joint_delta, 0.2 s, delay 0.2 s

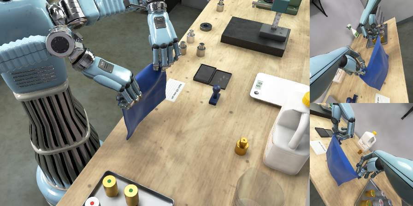R joints 106 19 -66 86 -97 62 -152, 439 272 229, -6 -13 -99, 41 90 -14, 0, tips 15 79 123, 26 90 127, 6 92 127, -11 90 122, -28 93 106. L joints -37 74 73 124 97 -82 8, 320 425 234, -13 2 -99, -98 11 13, 1, tips 16 -79 126, 25 -95 126, 6 -98 127, -11 -90 122, -28 -93 106. Torso joints 402. Camera 1033 177 825, -66 22 -72, 32 95 -1

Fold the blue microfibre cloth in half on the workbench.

R514503511489519516490500t502513496i495490496m499495497r500500500l500501500 L510525513469526479480499t502479490i497512496m500508498r500500500l500500500
